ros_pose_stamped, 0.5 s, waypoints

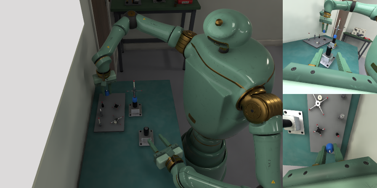R 499 -301 90, 1 0 -100, 100 -7 1, 24. L 400 75 97, 9 -99 -10, -100 -9 0, 44. Base. Camera 665 535 895, -29 -65 -70, -91 41 -1
right_pose: {position: {x: 0.4989, y: -0.3007, z: 0.0900}, orientation: {x: 0.730, y: 0.683, z: 0.004, w: 0.000}}
right_gripper: {position: 0.0237}
left_pose: {position: {x: 0.4000, y: 0.0752, z: 0.0966}, orientation: {x: 0.547, y: -0.503, z: 0.494, w: 0.452}}
left_gripper: {position: 0.0443}
base: {forward: 0.0000, left: 0.0000, turn_left: 0.000}

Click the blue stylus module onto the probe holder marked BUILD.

right_pose: {position: {x: 0.4888, y: -0.2176, z: 0.1091}, orientation: {x: 0.308, y: 0.951, z: 0.000, w: -0.001}}
right_gripper: {position: 0.0003}
left_pose: {position: {x: 0.3998, y: 0.0752, z: 0.0961}, orientation: {x: 0.547, y: -0.503, z: 0.494, w: 0.452}}
